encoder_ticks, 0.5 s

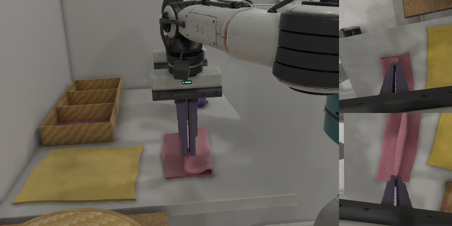R joints 92 48 -85 104 -84 92 -31, 452 -200 62, -1 9 -100, 100 -4 -1, 6. L joints 95 14 -90 86 97 -87 -20, 461 -7 59, -1 -8 -100, 100 -4 -1, 4. Torso joints 255. Base. Camera 532 649 373, -5 -94 -34, -100 7 -5
3090,2597,1086,3234,1089,3098,1695,6,3133,2202,1023,3025,3155,1056,1821,4,255,0,0,2048

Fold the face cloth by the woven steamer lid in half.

3050,2575,1066,3183,1043,3052,1660,32,3097,2186,997,2971,3122,1093,1773,32,254,0,0,2048
